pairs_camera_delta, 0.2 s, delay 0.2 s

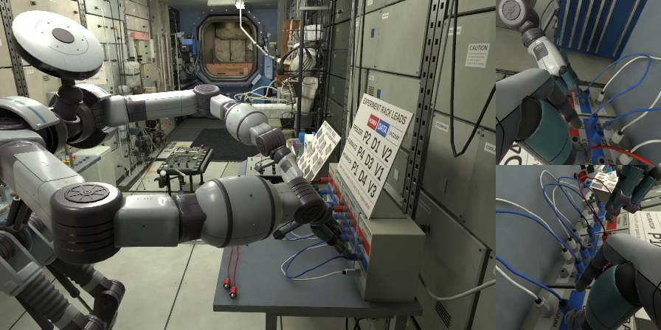R 260 222 940, 65 74 19, 8 -31 95, 17, tips 21 32 153, 23 85 154, 8 54 85. L 215 117 1114, 69 71 12, 4 -20 98, 14, tips 22 -34 153, 23 -82 155, 9 -54 93. Base. Camera 653, -1 -95 -32

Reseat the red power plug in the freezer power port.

R: position x=-90 y=-33 z=-17 rotation rx=+0.1 ry=+5.8 rz=+2.4 grip=+1 thumb thumb_x=+0 thumb_y=-1 thumb_z=+0 index index_x=+0 index_y=+0 index_z=+1 middle middle_x=+0 middle_y=+0 middle_z=+7 | L: position x=+7 y=-8 z=+35 rotation rx=-7.8 ry=+0.0 rz=+2.1 grip=+1 thumb thumb_x=+0 thumb_y=+0 thumb_z=+0 index index_x=+0 index_y=+0 index_z=+0 middle middle_x=+0 middle_y=-1 middle_z=+0 | base forward=+0 left=+0 turn_left=+0.0
